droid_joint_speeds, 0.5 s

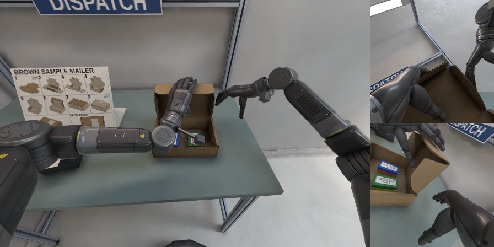R joints 68 47 -48 82 90 -66 -28, 589 -231 102, 11 14 -98, 61 77 17, 96, tips 15 -12 123, 21 105 124, 4 107 125, -12 107 122, -28 105 102. L joints 84 23 -99 107 -29 -65 106, 574 -61 180, 83 -35 -43, -39 17 -90, 96, tips 15 12 123, 22 -109 123, 4 -109 125, -13 -107 122, -28 -104 102. Torso joints 277. Base. Head -4 40. Camera 104 -7 492, 72 -5 -69, -7 -100 0

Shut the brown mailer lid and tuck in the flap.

[0.00, 0.00, 0.00, 0.01, 0.00, 0.00, 0.00, 0.00, 0.000, 0.000, 0.000, 0.000, 0.000, 0.000, 0.000, 0.000, 0.000, 0.000, 0.000, 0.000, 0.000, 0.000, 0.000, 0.49, 0.05, 0.19, 0.22, 0.87, -0.02, -0.35, 0.00, 0.000, 0.000, 0.000, -0.001, 0.002, 0.001, 0.000, 0.002, 0.000, 0.000, 0.000, 0.000, 0.000, 0.000, 0.000, 0.000, 0.000, 0.000, 0.000, 0.00, 0.00]
